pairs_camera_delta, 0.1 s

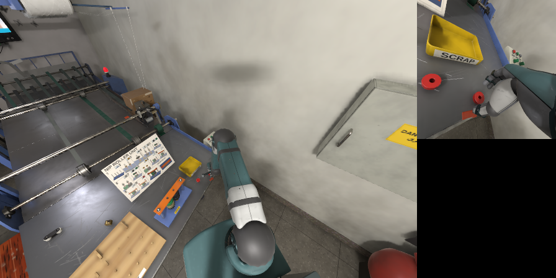R 13 266 1106, 0 72 70, -18 -68 71, 55, tips 15 12 125, 24 82 126, 7 82 125. Base. Camera 993, 0 -72 -69

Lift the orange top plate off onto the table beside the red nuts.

position x=-23 y=-21 z=-36 rotation rx=+0.0 ry=-2.2 rz=-2.8 grip=+4 thumb thumb_x=+0 thumb_y=-2 thumb_z=+0 index index_x=+0 index_y=+2 index_z=+0 middle middle_x=+0 middle_y=+2 middle_z=+0 | base forward=+0 left=+0 turn_left=+0.0
